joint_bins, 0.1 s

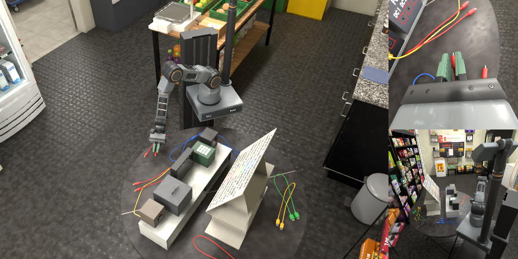R joints 74 54 116 129 53 9, 304 -431 79, 76 -41 -50, -47 -88 0, 12. Torso joints 520. Base. Camera 1545 -642 1535, -66 24 -72, 33 94 1

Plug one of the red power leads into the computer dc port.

129 128 123 110 129 135 0 128 128 128 128
